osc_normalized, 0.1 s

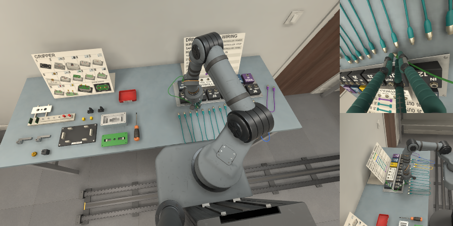R 493 -96 29, 2 -27 -96, -38 89 -26, 16. Base. Head -8 62. Camera 4 160 907, 46 -7 -88, -14 -99 0

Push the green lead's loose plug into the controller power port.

[-0.006, -0.005, 0.012, 0.000, 0.000, 0.000, 0.53, 0.000, 0.000, 0.000, 0.000, 0.000]
